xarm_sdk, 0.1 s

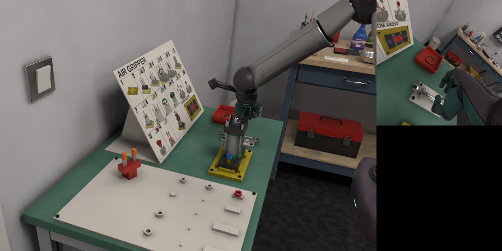R 503 -200 50, 0 -5 -100, 1 -100 5, 10, tips 18 29 106, 18 65 108, 6 44 74, -10 40 66, -22 39 60. Base. Camera 344 881 588, 27 -85 -46, -94 -33 6
arm.set_servo_cartesian([503.4, -200.3, 50.5, 177.3, -0.2, 0.5])
arm.set_gripper_position(89)
arm.move_thumb(17.9, 29.0, 106.2)
arm.move_index(17.8, 64.6, 107.6)
arm.move_middle(6.1, 43.6, 74.0)
arm.move_ring(-9.8, 40.0, 66.1)
arm.move_little(-21.6, 38.9, 59.8)
base.move(0.0, 0.0, 0.0)

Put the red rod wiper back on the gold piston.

arm.set_servo_cartesian([503.4, -200.4, 50.8, 177.3, -0.2, 0.5])
arm.set_gripper_position(94)
arm.move_thumb(17.8, 28.0, 108.1)
arm.move_index(17.3, 66.5, 110.6)
arm.move_middle(6.0, 43.8, 74.2)
arm.move_ring(-9.8, 40.0, 66.0)
arm.move_little(-21.4, 38.9, 59.9)
base.move(-0.1, 0.1, 0.0)
